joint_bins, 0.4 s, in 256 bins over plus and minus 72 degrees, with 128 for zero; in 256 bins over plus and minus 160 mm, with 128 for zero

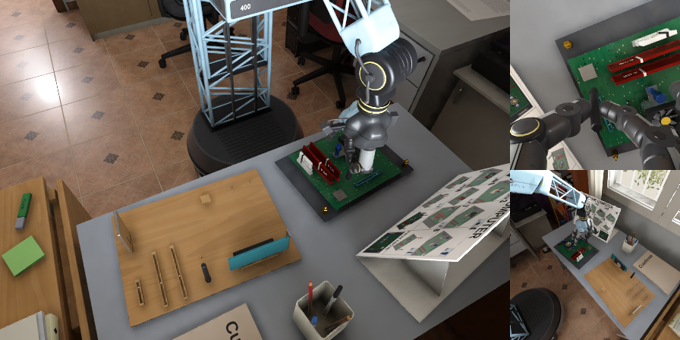R joints 24 47 28 94 -28 46 -145, 777 -59 889, 0 0 -100, -95 32 0, 6, tips 0 -16 175, 30 94 176, 0 14 178, -30 94 176. Torso joints 505. Camera 1146 -508 1552, -55 27 -79, 45 89 -1

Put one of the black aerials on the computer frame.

118 130 133 128 123 130 123 0 128 128 128 128 128 128 128 128 128 128 128 128 128
